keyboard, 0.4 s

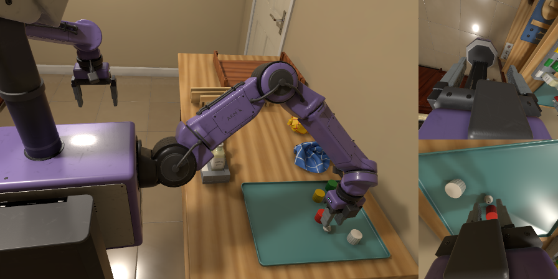R 434 744 527, 0 100 0, -98 0 -21, 36. L -307 552 794, 0 100 0, 98 0 18, 94. Base. Camera 801, 5 65 76, 100 -8 0

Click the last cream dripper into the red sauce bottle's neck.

R> f22
